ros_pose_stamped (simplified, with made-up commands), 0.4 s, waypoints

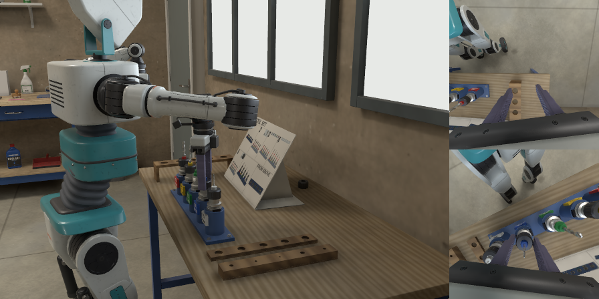R 324 -177 139, 0 0 -100, 74 68 0, 50. L 350 410 295, 0 0 -100, 8 100 0, 64. Base. Camera -342 -1337 580, 52 82 -24, 84 -54 -1
right_pose: {position: {x: 0.3243, y: -0.1768, z: 0.1393}, orientation: {x: 0.402, y: 0.916, z: -0.001, w: 0.002}}
right_gripper: {position: 0.0499}
left_pose: {position: {x: 0.3499, y: 0.4099, z: 0.2947}, orientation: {x: 0.041, y: 0.999, z: 0.000, w: 0.000}}
left_gripper: {position: 0.0638}
base: {forward: 0.0000, left: 0.0000, turn_left: 0.000}

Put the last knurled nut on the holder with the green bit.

right_pose: {position: {x: 0.3242, y: -0.1768, z: 0.1403}, orientation: {x: 0.408, y: 0.913, z: 0.000, w: 0.002}}
right_gripper: {position: 0.0638}
left_pose: {position: {x: 0.3498, y: 0.4109, z: 0.2949}, orientation: {x: 0.037, y: 0.999, z: 0.000, w: 0.000}}
base: {forward: 0.0000, left: -0.0001, turn_left: 0.000}
